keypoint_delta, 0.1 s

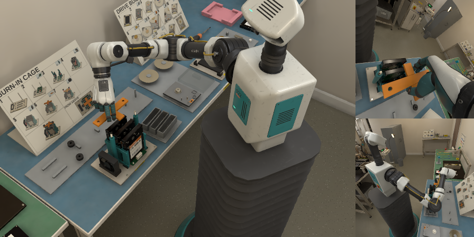R -240 1063 990, -2 100 -1, 16 -1 -99, 48, tips 15 13 124, 24 76 126, 7 77 125, -10 42 56, -22 42 51. Base. Camera 2154, 1 74 67, 100 -1 0

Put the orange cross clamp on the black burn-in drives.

R517491469506501486501501516t501514498i500493499m499493498r500500500l500500500 B500500500
